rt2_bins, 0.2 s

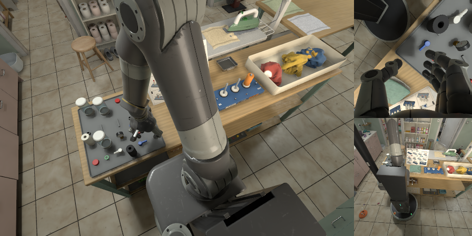R 381 102 134, 1 -3 -100, 75 66 -1, 55, tips 0 -40 176, 30 38 178, 0 38 178, -30 38 178. Base. Head -26 60. Camera 0 128 895, 45 -22 -87, -44 -90 0

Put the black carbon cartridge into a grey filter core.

0 122 170 122 130 129 128 163 128 128 128 128 128 128 128 128 128 128 128 128 128 128 128 128 128
